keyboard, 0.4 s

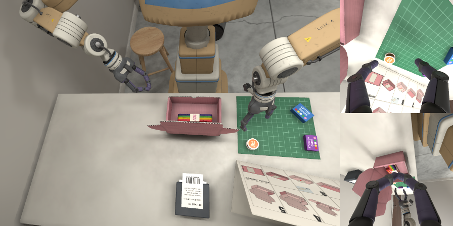R -181 603 332, 51 83 -23, 43 -1 90, 0, tips 0 -4 146, 0 7 147. L 228 674 192, 9 95 -29, 89 5 46, 85, tips 0 51 146, 0 -50 147. Base. Camera 1573, -14 93 34, 99 15 0

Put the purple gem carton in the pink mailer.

L> d51 f6 s16 q14
